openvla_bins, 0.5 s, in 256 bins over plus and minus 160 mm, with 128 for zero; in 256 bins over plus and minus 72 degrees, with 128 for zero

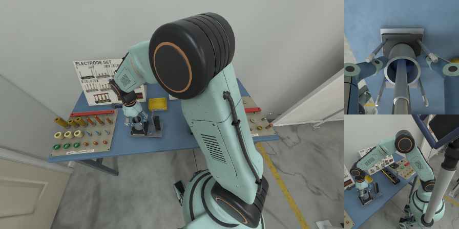R -199 32 651, -3 59 81, 53 -67 51, 51, tips 0 -33 146, 31 17 146, -28 16 146. Base. Head -24 54. Camera 1520, 0 -58 -81

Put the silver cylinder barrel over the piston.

128 129 130 128 128 128 84 128 109 135 150 143 138 107 140 138 128 128 128 128 128
